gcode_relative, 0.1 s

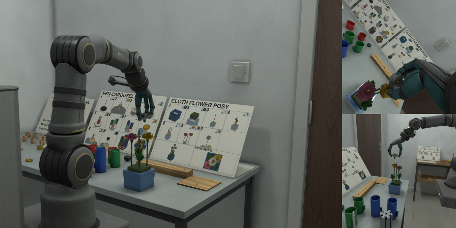R 495 136 257, 1 0 -100, 98 17 1, 36, tips 13 13 104, 18 62 106, 3 61 105. Base. Camera -529 -756 491, 79 59 -16, 61 -80 2

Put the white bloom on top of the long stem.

G91 G1 X0.0 Y0.0 Z0.0 A0.0 B0.0 C0.0 S32.8
